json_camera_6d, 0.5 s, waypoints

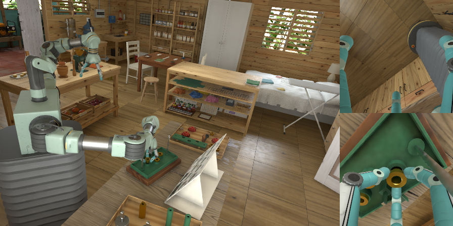R -128 269 1330, -10 90 43, -93 -24 28, 28, tips 0 -21 146, 18 12 146, -20 12 146. L -520 -259 1561, -11 90 43, 77 35 -54, 142, tips 0 82 147, 71 -41 147, -71 -41 147. Base. Camera 910, 10 -90 -43
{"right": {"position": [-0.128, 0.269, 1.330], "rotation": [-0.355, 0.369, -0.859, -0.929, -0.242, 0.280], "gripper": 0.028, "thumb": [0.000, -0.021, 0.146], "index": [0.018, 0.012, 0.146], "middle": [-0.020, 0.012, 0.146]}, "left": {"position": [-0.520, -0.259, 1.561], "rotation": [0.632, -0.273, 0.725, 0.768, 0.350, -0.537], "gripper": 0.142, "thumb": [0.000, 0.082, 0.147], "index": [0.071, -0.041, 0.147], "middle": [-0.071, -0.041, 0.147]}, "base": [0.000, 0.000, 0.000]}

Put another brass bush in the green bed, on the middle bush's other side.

{"right": {"position": [-0.128, 0.278, 1.335], "rotation": [-0.370, 0.365, -0.854, -0.923, -0.250, 0.293], "gripper": 0.013, "thumb": [-0.001, -0.008, 0.140], "index": [-0.003, 0.002, 0.135], "middle": [0.001, 0.001, 0.135]}, "left": {"position": [-0.520, -0.259, 1.561], "rotation": [0.632, -0.273, 0.726, 0.768, 0.351, -0.536], "gripper": 0.142, "thumb": [0.000, 0.082, 0.147], "index": [0.071, -0.041, 0.147], "middle": [-0.071, -0.041, 0.147]}, "base": [0.000, 0.000, 0.000]}
